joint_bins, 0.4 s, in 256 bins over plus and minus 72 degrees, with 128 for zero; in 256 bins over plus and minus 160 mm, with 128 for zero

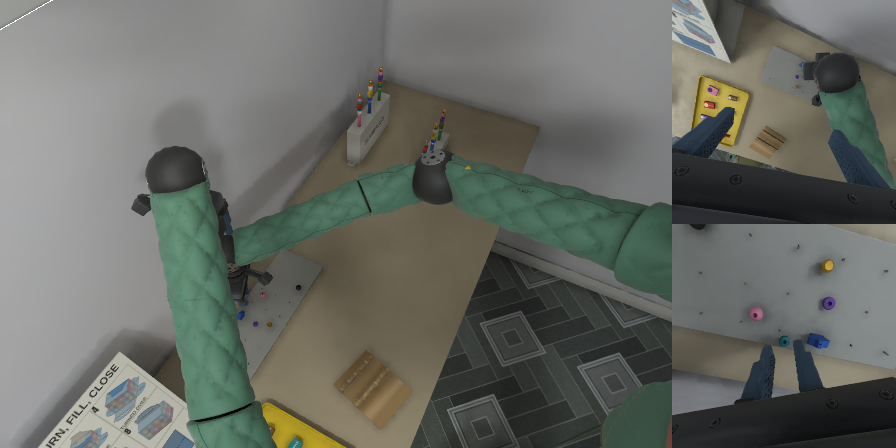R joints 68 31 -87 64 75 -74 18, 947 -247 46, 0 0 -100, -29 96 0, 23. L joints 71 0 -51 71 56 -117 56, 888 -150 422, 0 0 -100, 0 -100 0, 110. Torso joints 834. Base. Camera 501 206 1123, 22 -56 -80, -94 -33 -2

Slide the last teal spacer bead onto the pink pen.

126 127 128 125 127 130 127 53 128 128 128 128 128 128 128 255 128 128 128 128
